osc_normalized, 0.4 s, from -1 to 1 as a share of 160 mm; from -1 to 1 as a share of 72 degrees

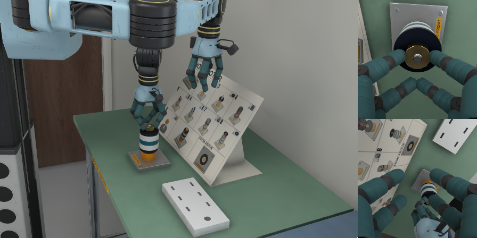R 479 -91 300, 0 0 -100, -66 -76 0, 28, tips 19 -22 131, 19 22 131, -19 22 131, -19 -21 131. L 323 -1 131, -1 0 -100, -92 -38 1, 25, tips 18 20 130, 19 -21 131, -19 -7 127, -19 5 126. Base. Camera 307 -1137 677, 9 90 -42, 100 -8 5

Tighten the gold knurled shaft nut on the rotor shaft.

[0.000, 0.000, 0.000, 0.000, 0.000, 0.000, 0.50, 0.000, 0.000, 0.000, 0.000, 0.000, 0.000, 0.000, 0.000, 0.000, 0.000, 0.000, 0.000, 0.000, 0.000, 0.000, 0.000, 0.000, 0.000, 0.23, 0.006, 0.060, 0.001, 0.000, -0.051, 0.002, 0.000, -0.113, 0.028, 0.000, 0.119, 0.028, 0.000, 0.000, 0.000]
